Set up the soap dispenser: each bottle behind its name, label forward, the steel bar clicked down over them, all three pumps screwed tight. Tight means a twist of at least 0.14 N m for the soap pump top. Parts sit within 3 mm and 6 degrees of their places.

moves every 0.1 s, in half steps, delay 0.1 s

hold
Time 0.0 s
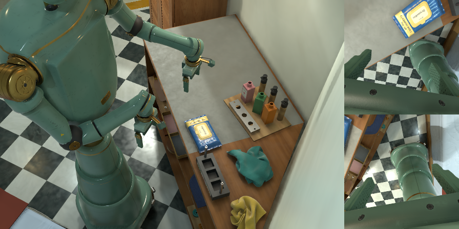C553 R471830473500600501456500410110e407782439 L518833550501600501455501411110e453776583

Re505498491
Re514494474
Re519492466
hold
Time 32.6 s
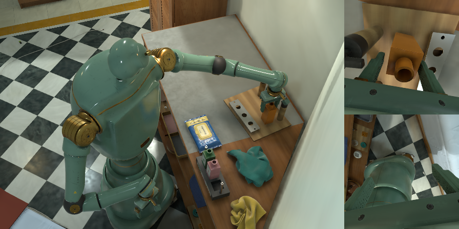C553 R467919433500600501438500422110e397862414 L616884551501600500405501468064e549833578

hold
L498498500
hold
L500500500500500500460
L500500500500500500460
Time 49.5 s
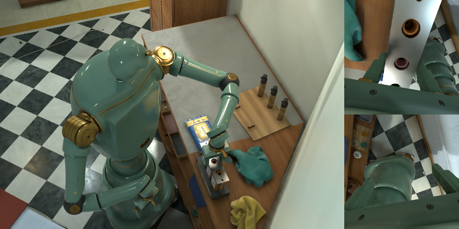C553 R467919433500600501438500422110e397862414 L542872466501600500404501471056e558818536

hold
hold
L500500500
L500492498
L502490498
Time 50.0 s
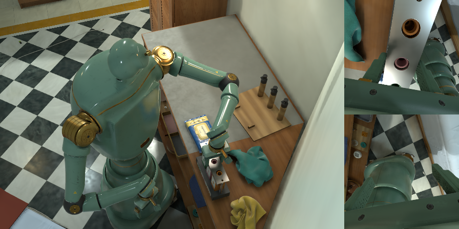C553 R467919433500600501438500422110e397862414 L542872466501600500404501471056e558818536

L500492500
hold
hold
hold
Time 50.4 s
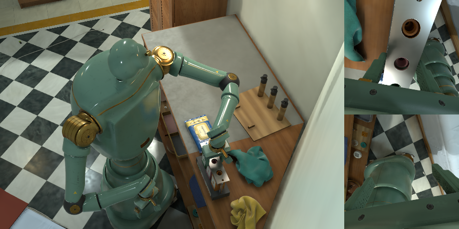C553 R467919433500600501438500422110e397862414 L542871466501600500404501471056e558818536

L498500502
L496508504
L496514504
hold
hold
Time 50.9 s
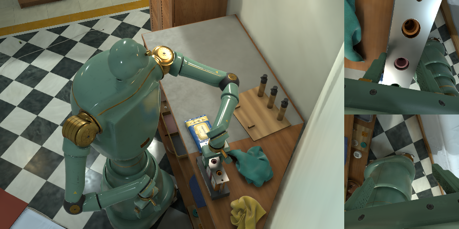C553 R467918433500600500438500422110e397862414 L541872466501600500404501471056e558818536

hold
L500498500
L502490498
hold
hold
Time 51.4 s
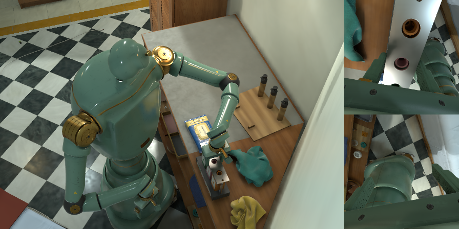C553 R467919433500600501438500422110e397862414 L542871466501600500404501471056e558818536

L498496500
hold
hold
L498500502
L498504502
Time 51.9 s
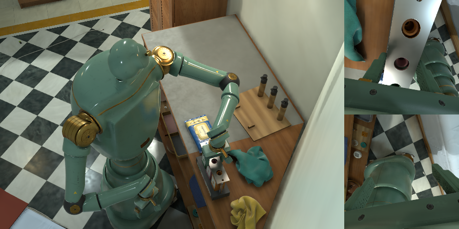C553 R467919433500600501438500422110e397862414 L542871466501600500404501471056e558817536

L500510502
L500514500
hold
L498506502
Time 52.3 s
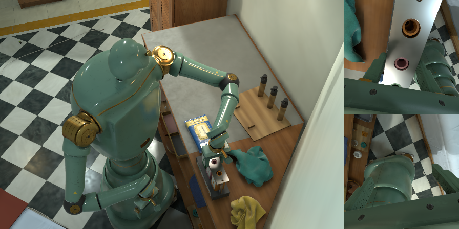C553 R467918433500600501438500422110e397862414 L542872466501600499404501471056e558819536

hold
L500502502502500500500
L500502502
hold
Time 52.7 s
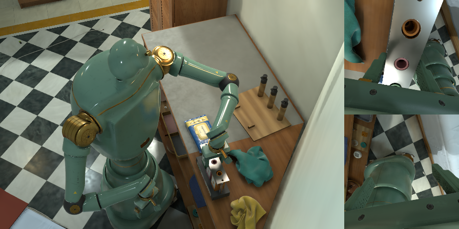C553 R467919433500600501438500422110e397862414 L542873466502600499404501471056e558819537

hold
L498510502
L498520502
L498524502
L498528504
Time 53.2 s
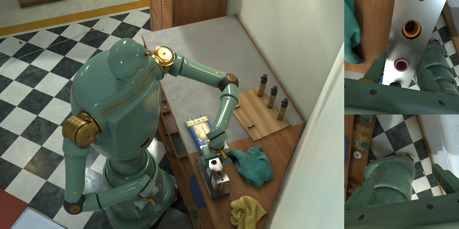C553 R467918433500600500438500422110e397862414 L542874466502600499404502471055e558820537

L498536502
L498542502
hold
L498532504
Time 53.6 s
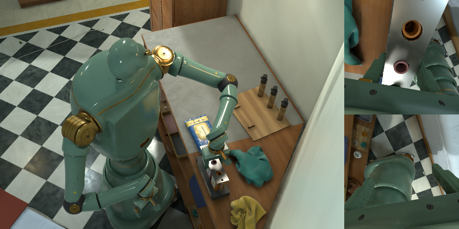C553 R467919434500600500438500422110e397862414 L542876466502600499404501471056e557821537

L498530504
hold
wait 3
L500534504
L501540506
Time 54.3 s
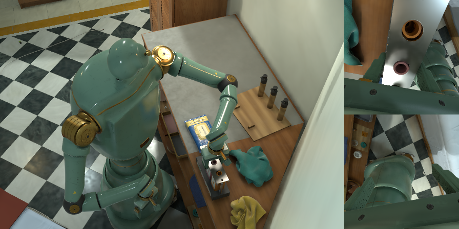C553 R466918433500600500438500422110e397862414 L542877466502600499404502471056e557821537

L501540506
hold
hold
L499524506
L499512506
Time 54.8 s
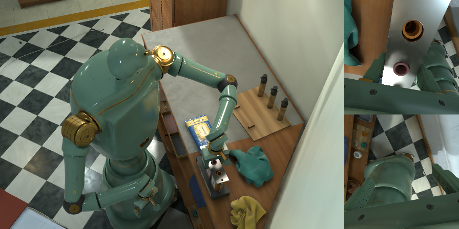C553 R466918433500600500438500422110e397862414 L542877466502600498404502471056e557822537

L499504506504500502500
L499496506506500501500e497500494
L498492504508500503500
L498488504508500503500
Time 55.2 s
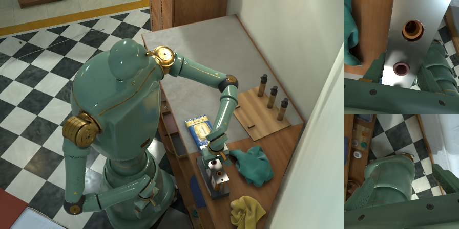C553 R467919433500600501438500422110e397862413 L542877466502600499404502470056e557822537

L500490502
hold
hold
hold
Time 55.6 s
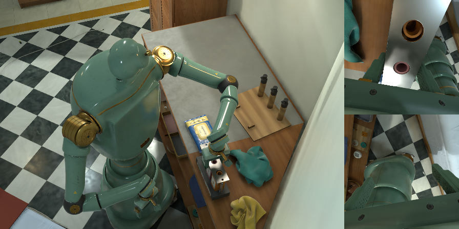C553 R467918433500600501438500422110e397862414 L542876466500600503404501470056e557821535

L500498498
L500498496
L500498496
L500498498
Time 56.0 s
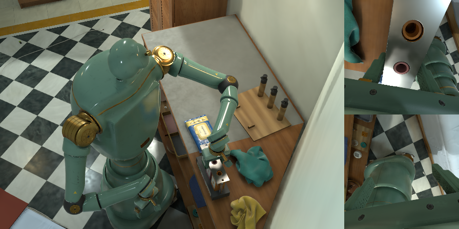C553 R467918433500600501438500422110e397862414 L542876466500600503404501470056e557820535

hold
hold
L500500502504500502500
L500504502508500503500
L500504502510500503500
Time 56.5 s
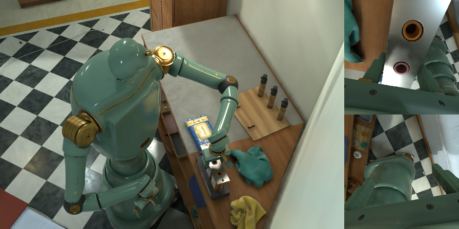C553 R467918433500600501438500422110e397862414 L542876466500600504405501470056e557820534

L498502502508500503500
L498500500506500501500
hold
hold
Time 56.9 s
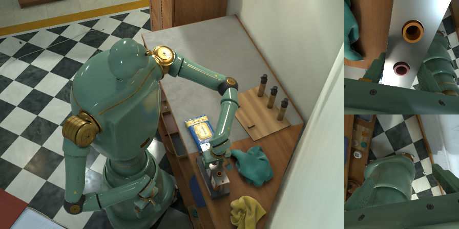C553 R467918433500600501438500422110e397862414 L542877466498599511404501471056e557819531

hold
L498510502
L498520502
L500526502
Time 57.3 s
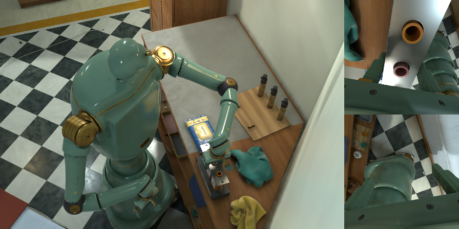C553 R467919433500600501438500422110e397862414 L542878466498599511404501470056e556820531

L502524500
L502518500
hold
hold
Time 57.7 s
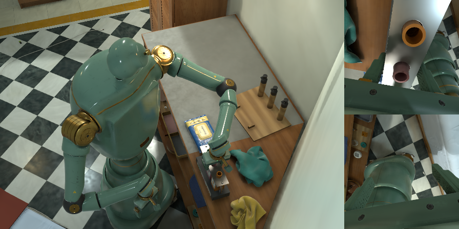C553 R466918434500600500438500422110e397862414 L542880466498599511404501471056e556822531

hold
L502518500500500500516
hold
hold
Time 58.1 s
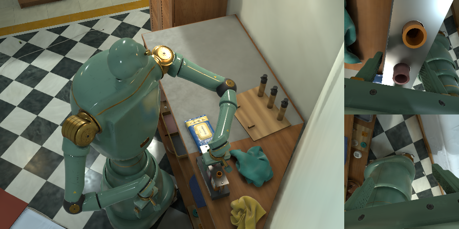C553 R467919433500600501438500422110e397862414 L542882466498599511404501471072e556822531

hold
hold
hold
hold
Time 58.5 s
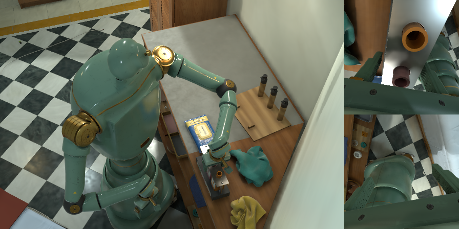C553 R467918433500600500438500422110e397862414 L542883466498599511404501471072e555823531

L500462500
L502422502
L511394505496496498500
L524392516494490497500
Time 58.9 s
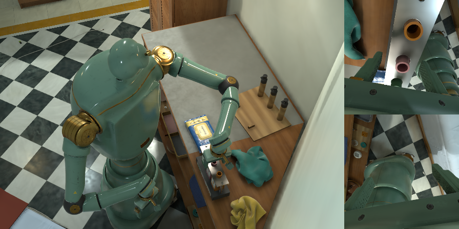C553 R467919433500600501438500422110e397862414 L542872466498599510404501470072e557818531

L554422543485474493500e521460572
L583462571481458492503
L598490587485448491500
L599498593493444491496
